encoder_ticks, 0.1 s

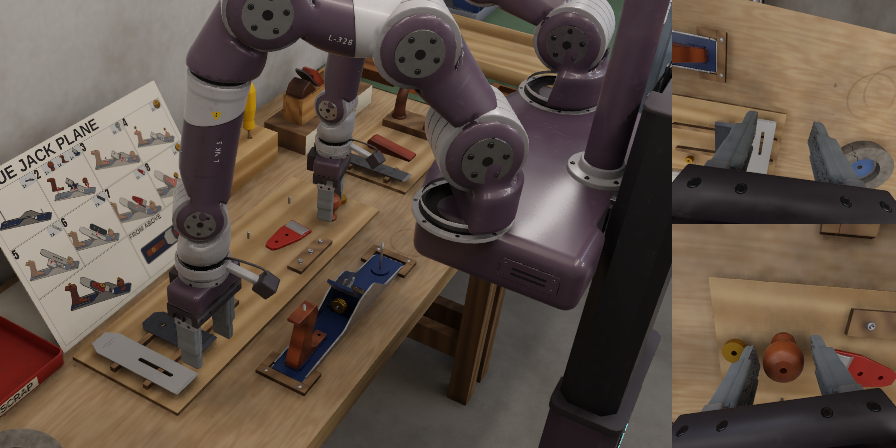R joints -7 64 23 84 1 9 -9, 439 -144 889, 0 0 -100, -26 97 0, 58. L joints 38 35 28 108 0 9 -38, 320 389 1017, 0 0 -100, 0 100 0, 58. Torso joints 909. Base. Camera -217 1038 1836, 38 -71 -59, -86 -51 5
1974,2777,2309,3005,2058,2146,1943,58,2477,2448,2366,3274,2050,2154,1621,58,909,0,0,2048

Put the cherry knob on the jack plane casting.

1974,2777,2309,3005,2054,2147,1946,18,2477,2448,2365,3273,2049,2155,1621,58,909,0,0,2048
